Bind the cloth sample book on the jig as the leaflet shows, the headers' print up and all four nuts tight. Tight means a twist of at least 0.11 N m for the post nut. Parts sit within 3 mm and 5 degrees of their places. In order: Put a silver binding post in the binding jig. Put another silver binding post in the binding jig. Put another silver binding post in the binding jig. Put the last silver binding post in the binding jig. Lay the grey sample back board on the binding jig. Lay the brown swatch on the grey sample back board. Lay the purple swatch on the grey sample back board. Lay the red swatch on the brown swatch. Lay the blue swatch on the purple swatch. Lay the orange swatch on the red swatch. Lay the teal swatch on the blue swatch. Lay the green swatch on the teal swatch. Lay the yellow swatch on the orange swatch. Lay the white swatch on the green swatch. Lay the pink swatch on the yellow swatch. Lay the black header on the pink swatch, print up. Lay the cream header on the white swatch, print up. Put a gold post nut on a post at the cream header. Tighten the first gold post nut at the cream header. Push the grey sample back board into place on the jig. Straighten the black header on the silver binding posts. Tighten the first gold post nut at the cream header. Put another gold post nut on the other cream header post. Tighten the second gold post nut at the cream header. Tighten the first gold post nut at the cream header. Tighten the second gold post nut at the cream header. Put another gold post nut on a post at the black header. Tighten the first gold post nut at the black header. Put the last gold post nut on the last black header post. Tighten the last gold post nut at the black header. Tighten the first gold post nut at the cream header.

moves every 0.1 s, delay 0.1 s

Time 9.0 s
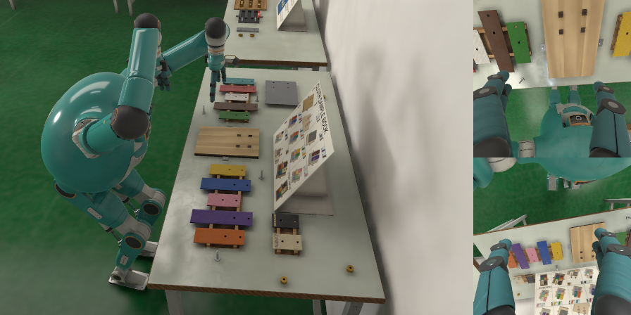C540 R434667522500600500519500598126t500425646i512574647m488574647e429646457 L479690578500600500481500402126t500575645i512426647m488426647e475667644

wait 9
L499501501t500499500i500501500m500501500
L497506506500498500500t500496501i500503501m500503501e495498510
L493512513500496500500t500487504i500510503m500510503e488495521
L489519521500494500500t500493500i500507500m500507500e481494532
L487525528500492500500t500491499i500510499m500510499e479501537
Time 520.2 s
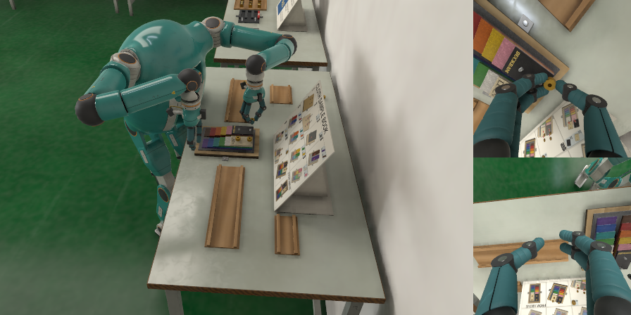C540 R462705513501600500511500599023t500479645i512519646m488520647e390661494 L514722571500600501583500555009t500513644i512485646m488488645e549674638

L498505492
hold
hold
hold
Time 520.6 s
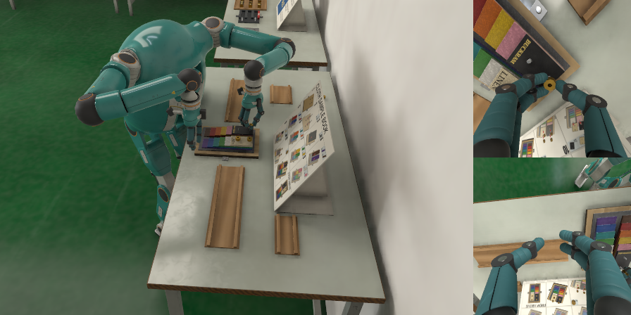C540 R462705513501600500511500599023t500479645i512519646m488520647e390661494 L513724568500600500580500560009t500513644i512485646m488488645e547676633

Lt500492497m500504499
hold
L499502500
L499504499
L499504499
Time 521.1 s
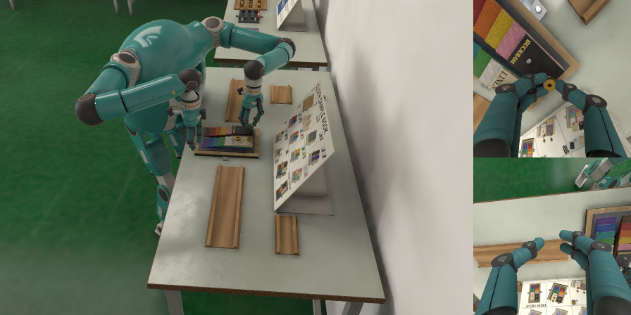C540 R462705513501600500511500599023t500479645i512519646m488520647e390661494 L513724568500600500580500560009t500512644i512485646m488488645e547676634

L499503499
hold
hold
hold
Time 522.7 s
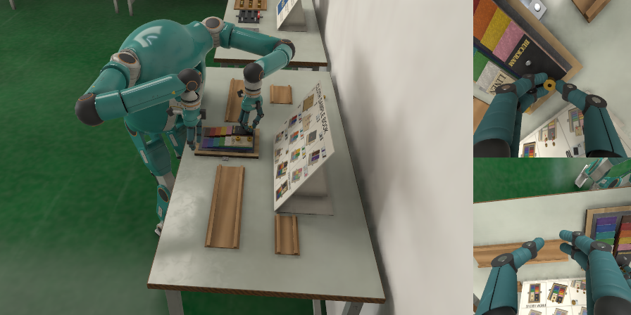C540 R462705513501600500511500599023t500479645i512519646m488520647e390661494 L512727567500600500584500555009t500512644i512485645m488488645e546677633

L500502499500545500500
L499502499500549500500
L499502499500550499500
L499502499500550499500
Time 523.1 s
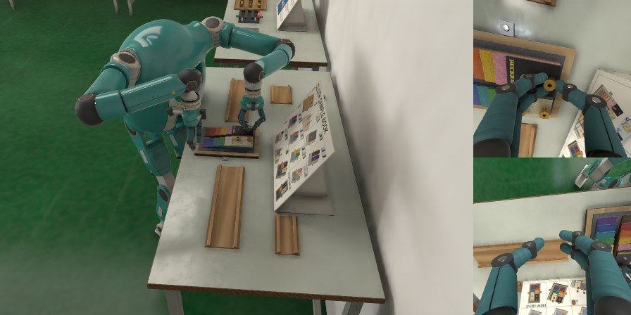C540 R462705513501600500511500599023t500479645i512519646m488520647e390661494 L512727567500600500600500497009t500512644i512485645m488488645e546677633

L499502499500550500500
L498501499501551500500
L498501500500551500500
L498502500500550500500
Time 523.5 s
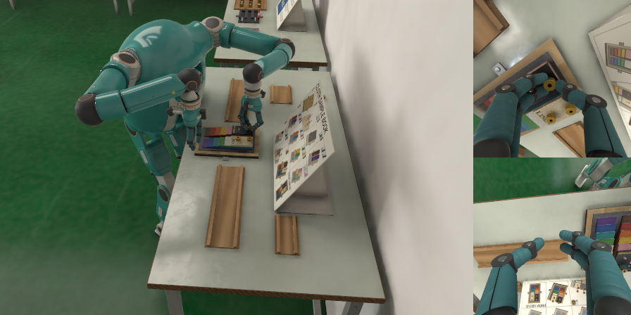C540 R462705513501600500511500599023t500479645i512519646m488520647e390661494 L512727567500600500570500429009t500512644i512485645m488488645e546676632

L498502501500550500500
L498501501500551500500
L499501501500551500500
L499501501500550500500
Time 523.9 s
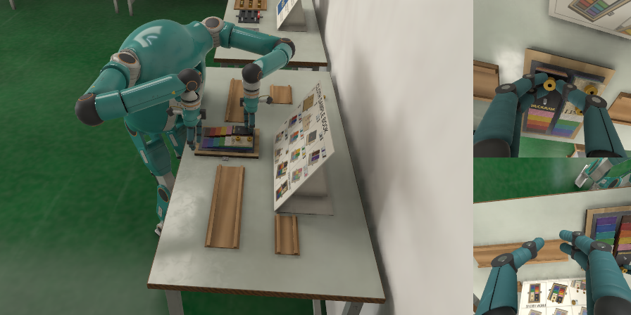C540 R462705513501600500511500599023t500479645i512519646m488520647e390661494 L511727567500600500502500400009t500512644i512485645m488488645e546676632

L499501501500550500500
L499501502500550500500
L500501502500550500500
L500502502500550500500
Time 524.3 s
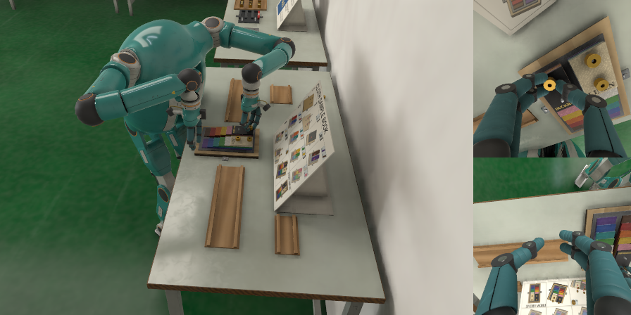C540 R462705513501600500511500599023t500479645i512519646m488520647e390661494 L510727567500600500433500426009t500512644i512485645m488488645e546675633

L500502502500549500500
L500502502500549500500
L501502501500550500500
L501502501500550500500
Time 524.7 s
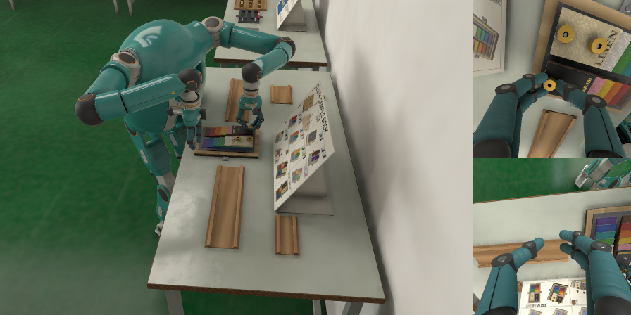C540 R462705513501600500511500599023t500479645i512519646m488520647e390661494 L510727568500600500400500492009t500512644i512485645m488488645e547675633

L501502501500549500500
L501502501500550500500
L501502500500550500500
L502502500500550500500
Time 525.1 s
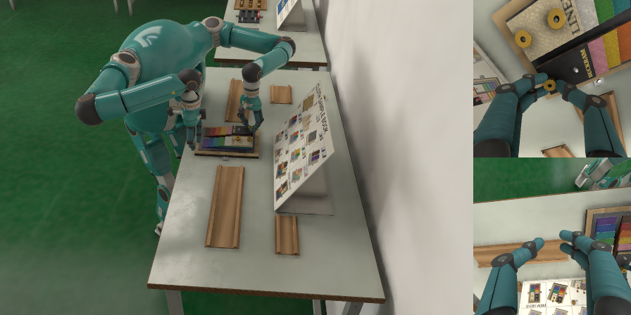C540 R462705513501600500511500599023t500479645i512519646m488520647e390661494 L511727568500600500422500563009t500512644i512485645m488488645e547674634

L502502500500550500500
L501502499501550500500
L501502499501548500500
L501502499500539500500
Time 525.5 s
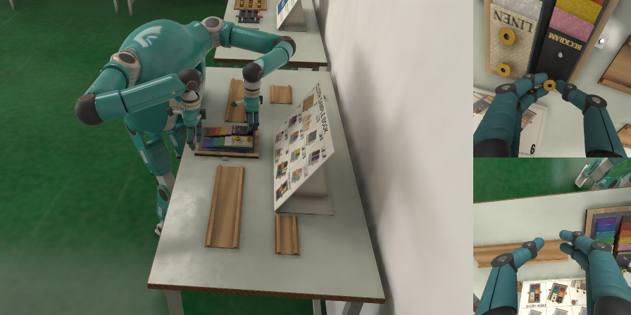C540 R462705513501600500511500599023t500479645i512519646m488520647e390661494 L512727568500600500487500599009t500512644i512485645m488488645e547674634

L501502499500528500500
L500502499500515500500
hold
L500502500
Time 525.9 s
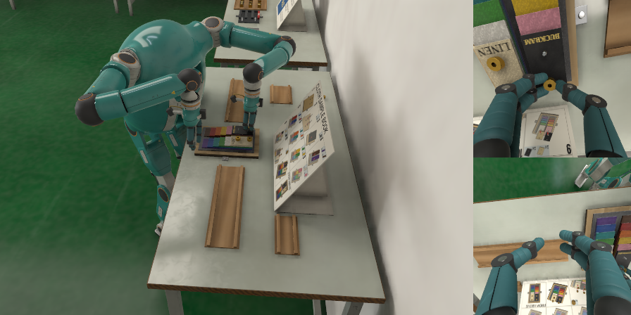C540 R462705513501600500511500599023t500479645i512519646m488520647e390661494 L512727568500600500531500595009t500512644i512485645m488488645e547674634

hold
hold
Lt500494498i500505499
Lt500498500i500502500m500501500
Lt500501500i500499500m500499500
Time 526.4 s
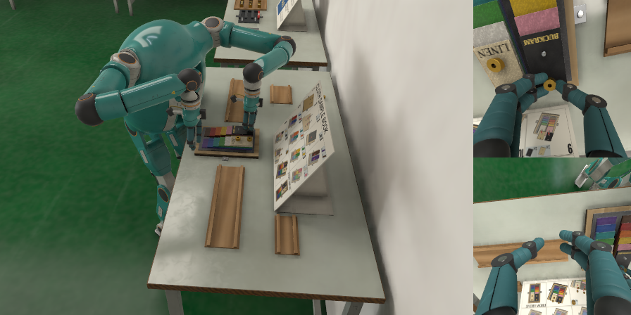C540 R462705513501600500511500599023t500479645i512519646m488520647e390661494 L512727568500600500531500595009t500513645i512485646m488488645e547674634

Lt500502500i500498500m500498500
Lt500503500i500497500m500496500
Lt500503500i500497500
Lt500503500
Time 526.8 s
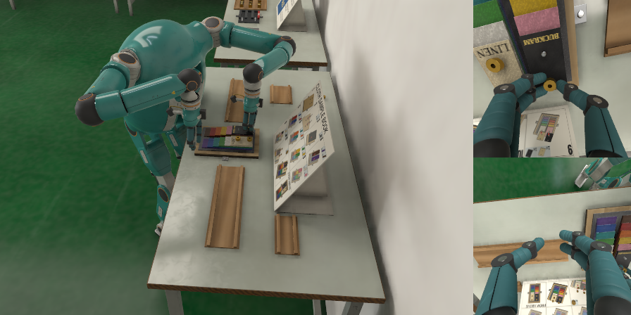C540 R462705513501600500511500599023t500479645i512519646m488520647e390661494 L512727568500600500531500595014t500515645i512483646m488485645e547674634

Li500498500
Lt500502500i500498500
Lt500502500
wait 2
Li500499500
L500500500
hold
Li500501500
L500499499t500500501i500501500
L500498499500499500500
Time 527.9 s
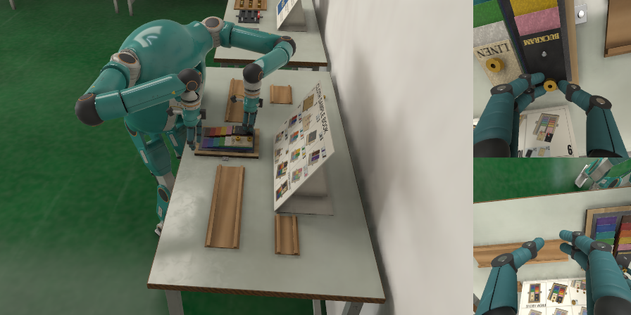C540 R462705513501600500511500599023t500479645i512519646m488520647e390661494 L512727568500600500531500595019t500518644i512480645m488484645e547674634

L499498500500490500500t500501500i500502500m500499500
L499499500500478500500t500502500i500501501m500498501e500496500
L499499500500465500500i500500501m500497501
L499499500500455500500i500499501
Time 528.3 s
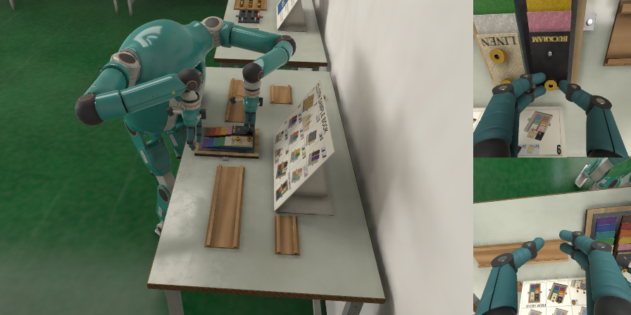C540 R462705513501600500511500599023t500479645i512519646m488520647e390661494 L512727568500600500507500600020t500519645i512482646m488483646e547673633

L499500500500451501500
L499500500500450500500
L500499499500450500500t500501500
L500499499500449500500
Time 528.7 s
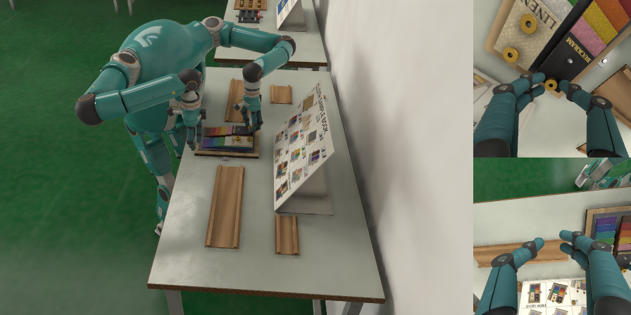C540 R462705513501600500511500599023t500479645i512519646m488520647e390661494 L511726568500600500438500579022t500520645i512481646m488481646e547673633

L500500500500449500500
L499500500500450500500
L499500499500450500500
L500500499500450500500
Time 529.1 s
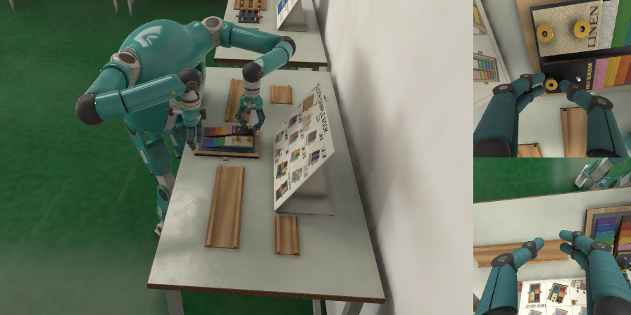C540 R462705513501600500511500599023t500479645i512519646m488520647e390661494 L511726568500600500401500513022t500521645i512481647m488481646e547674633

L500500499500450500500
L500500499500450500500e501497500
L501500500500449500500
L501500500500449500500
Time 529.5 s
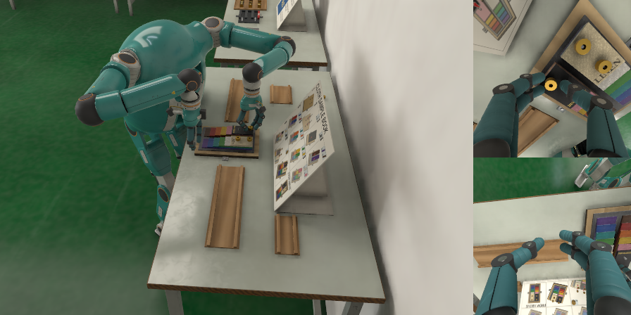C540 R462705513501600500511500599023t500479645i512519646m488520647e390661494 L511726567500600500419500441022t500521645i512481647m488481646e547674633

L500499499500450500500
L500500499500450500500
L500500500500450500500
L500500501500450500500
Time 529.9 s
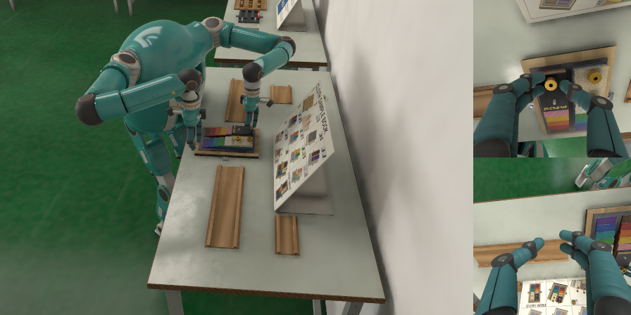C540 R462705513501600500511500599023t500479645i512519646m488520647e390662494 L511726567500600500483500401022t500521645i512481647m488481646e547674633

L500500501500450500500
L501501500500450500500
L501501500500450500500
L501500500501450500500
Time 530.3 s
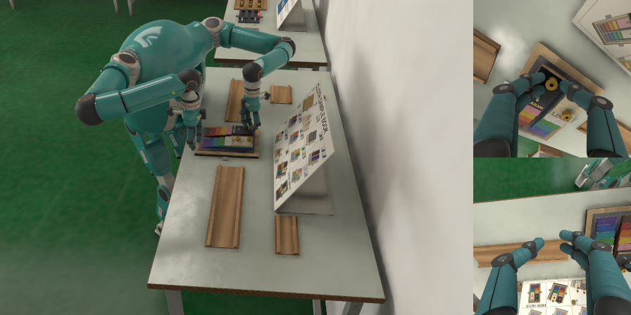C540 R462705513501600500511500599023t500479645i512519646m488520647e390662494 L512726567500600500556499417022t500521645i512481647m488481646e547675633

L500500500501450500500
L500501500500449500500
L501501501500449500500
L501501501500450500500
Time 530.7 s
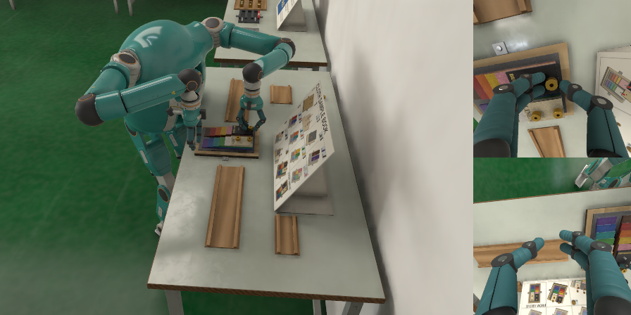C540 R462705513501600500511500599023t500479645i512519646m488520647e390662494 L512726567500600500598500480022t500521645i512481647m488481646e546676633

L500501501500450500500
L500501500500452500500
L500500500500460500500
L500500501500471500500e500497501
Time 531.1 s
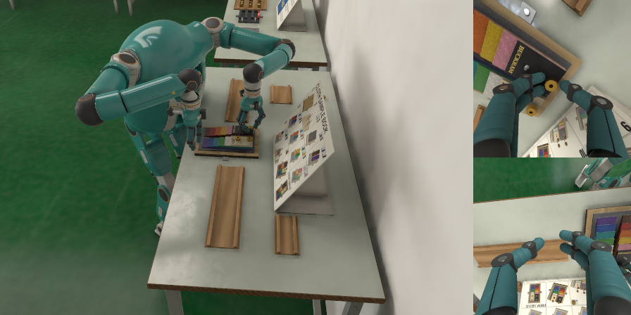C540 R462705513501600500511500599023t500479645i512519646m488520647e390662494 L512727567500600500586500550022t500521645i512481647m488481646e547677633

L500500501500485500500
hold
hold
Lt500497500i500504500m500504500
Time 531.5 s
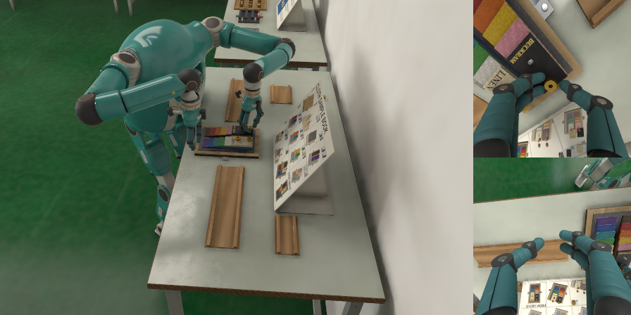C540 R462705513501600500511500599023t500479645i512519646m488520647e390661494 L512727568500600500575500566022t500521645i512481647m488481646e547676633

Lt500496500i500505500
L500500500i500505500m500505500
Lt500496500i500504500m500505500
Lt500496500i500503500
Lt500499500m500501500
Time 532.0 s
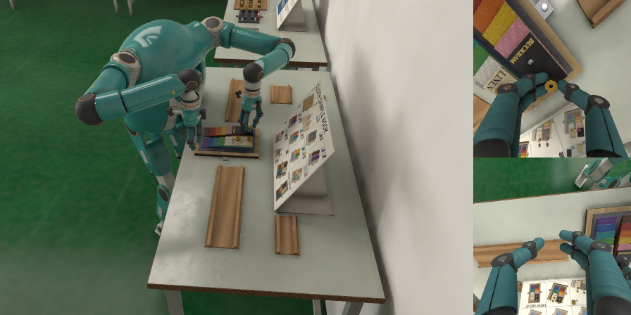C540 R462705513501600500511500599023t500479645i512519646m488520647e390661494 L512727568500600500575500566012t500516645i512486647m488486647e547676633

Lt500496498i500504498m500503498
Lt500492496i500507497m500506497
Lt500491496i500507497m500507497
Lt500491497i500507498m500507498
L500500500500501500500t500492497
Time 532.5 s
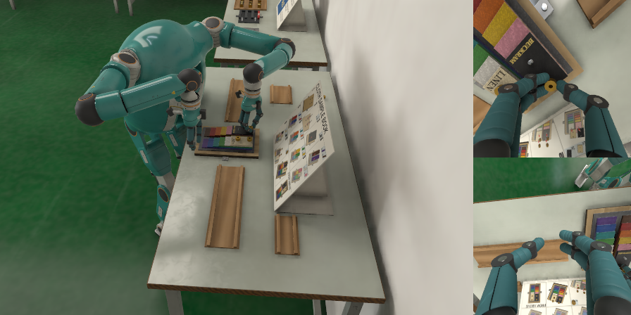C540 R462705513501600500511500599023t500479645i512519646m488520647e390661494 L512727568500600500575500566009t500514644i512488646m488487646e547676633

L500500500500510500500
L500500500500522500500i500507497
L500500499500535500500
L500500499500545500500
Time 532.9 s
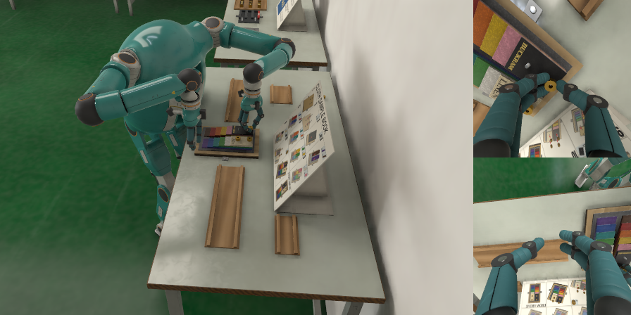C540 R462705513501600500511500599023t500479645i512519646m488520647e390661494 L512727568500600500589500546009t500514644i512488646m488488646e547676633

L500500499500549500500
L500500499500550500500
L500500498500551500500
L499500498500551500500
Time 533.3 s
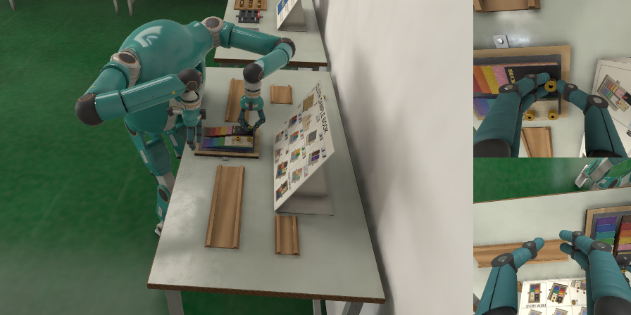C540 R462705513501600500511500599023t500479645i512519646m488520647e390661494 L512727567500600500597500474009t500514644i512488646m488488646e546676633

L499500499500550500500
L499500499500550500500
L499500499499550500500
L499500499499550500500
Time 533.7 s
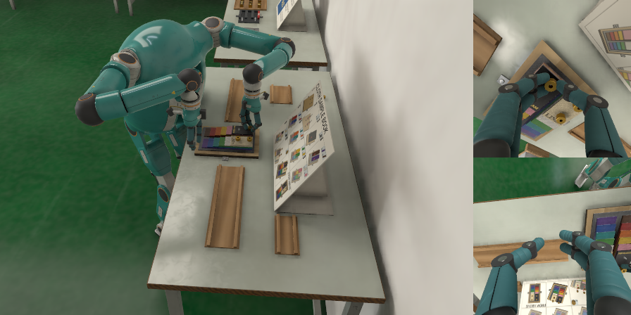C540 R462705513501600500511500599023t500479645i512519646m488520647e390661494 L512727567500600500552500414009t500514644i512488646m488488646e546675632

L499500500500550500500
L498500500500551500500
L499500500500551500500
L499500501500551500500
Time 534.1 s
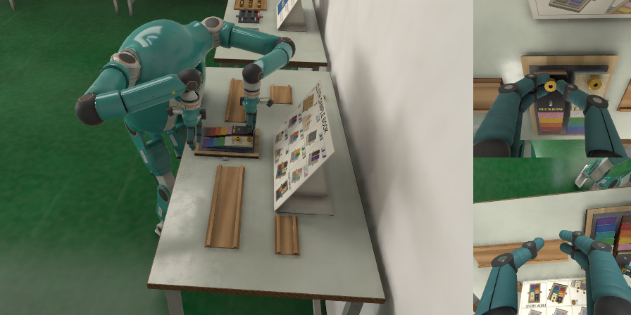C540 R462705513501600500511500599023t500479645i512519646m488520647e390661494 L511727567500600500478500403009t500514644i512488646m488488646e546675632

L499500501500550500500
L499499501500550500500
L499499501500551500500
L499499501500551500500
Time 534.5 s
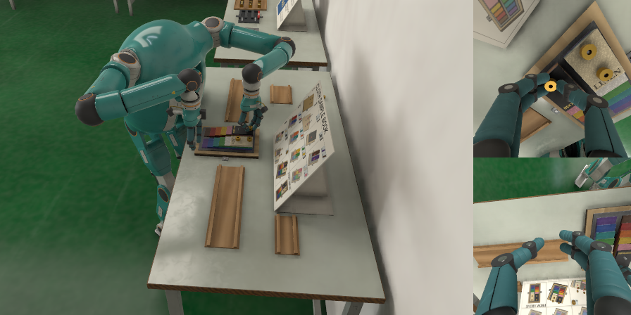C540 R462705513501600500511500599023t500479645i512519646m488520647e390661494 L511727567500600500416500445009t500514644i512488646m488488646e546674632

L499499501500550500500
L500499502500550500500
L500499502500550501500
L500500501500551501500
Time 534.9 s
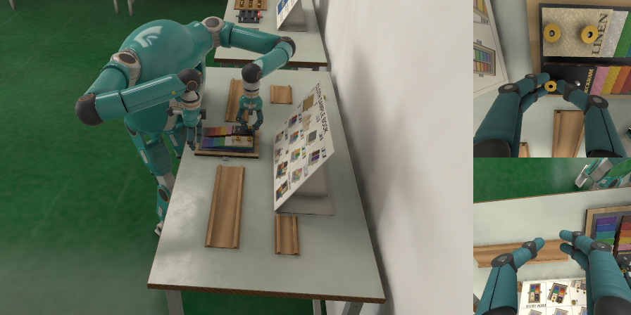C540 R462705513501600500511500599023t500479645i512519646m488520647e390661494 L511727568500600500402500518009t500514644i512488646m488488646e547674633

L500500501500551500500
L501500501500550500500e501495501
L501499501500550500500
L501499501500551500500
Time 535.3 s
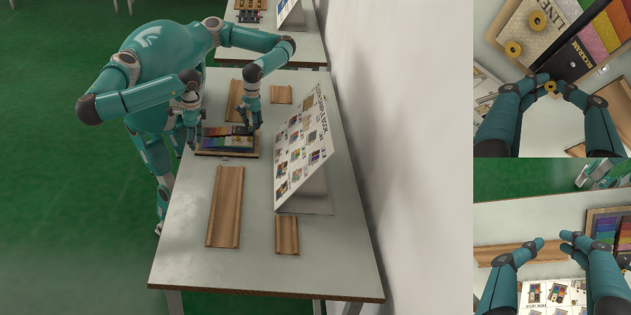C540 R462705513501600500511500599023t500479645i512519646m488520647e390661494 L511727568500600500442500581009t500514644i512488646m488488646e547673633

L501499501500551500500
L501499500500548500500
L501499500500539500500
L501499500500528500500
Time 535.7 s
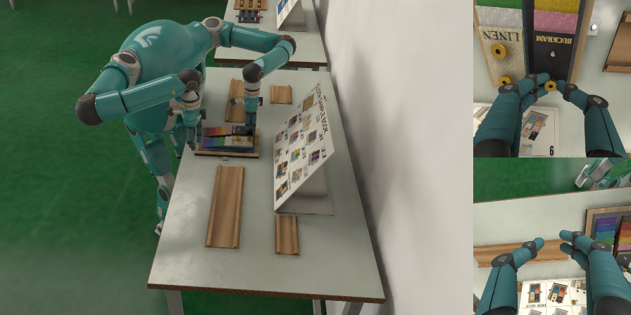C540 R462705513501600500511500599023t500479645i512519646m488520647e390662494 L512727568500600500512500599009t500514644i512488646m488488646e547673634

L501499500500515500500
L500499500500505500500
hold
Li500506498m500507497
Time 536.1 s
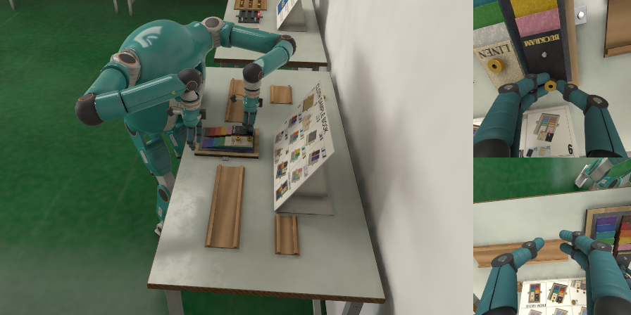C540 R462705513501600500511500599023t500479645i512519646m488520647e390662494 L512727568500600500531500595009t500514644i512488646m488488646e547673634

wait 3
L500498501
hold
hold
L500499500
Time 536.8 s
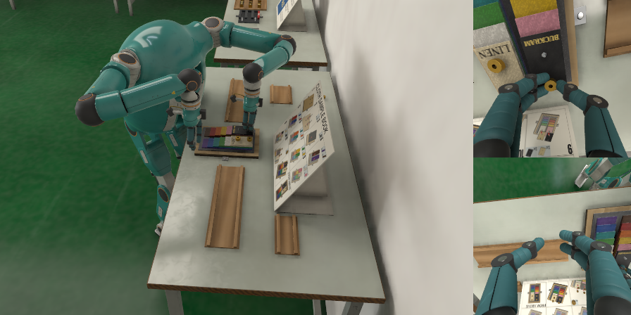C540 R462705513501600500511500599023t500479645i512519646m488520647e390662494 L512727568500600500531500595009t500514644i512488646m488488646e547673634

hold
Lt500496499i500503499m500504499
Lt500501500i500501500m500501500
Lt500502500i500498500m500498500
Lt500503500i500497500m500497500
